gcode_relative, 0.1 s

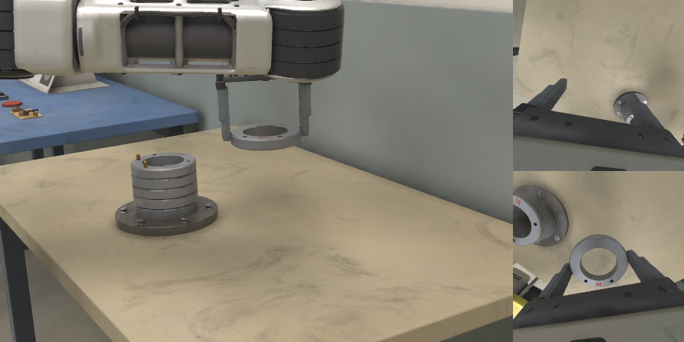R 428 -156 157, 0 0 -100, 84 -54 0, 99. L 477 222 206, 0 0 -100, 15 -99 0, 110. Base. Camera -257 -1039 420, 58 77 -28, 79 -61 -4

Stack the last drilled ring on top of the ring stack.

T1 G91 G1 X-4.0 Y9.1 Z0.8 A0.0 B-0.1 C-3.5 S89.0
